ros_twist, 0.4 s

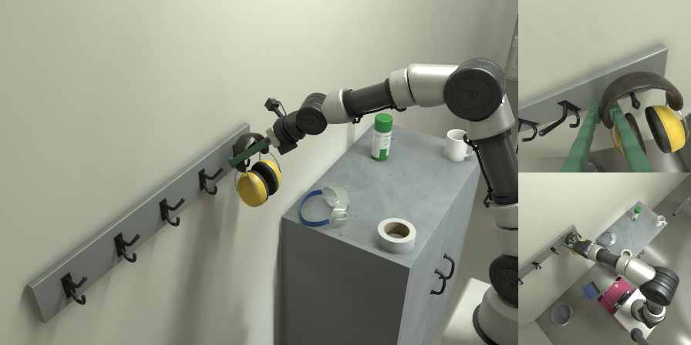R 736 70 417, 75 16 -65, 0 -97 -24, 8. Camera 4 1007 1212, 47 -67 -58, -83 -56 -3

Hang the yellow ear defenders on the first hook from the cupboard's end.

twist: {linear: {x: 0.022, y: 0.000, z: -0.050}, angular: {x: 0.00, y: -0.20, z: -0.01}}
gripper: {position: 0.000}
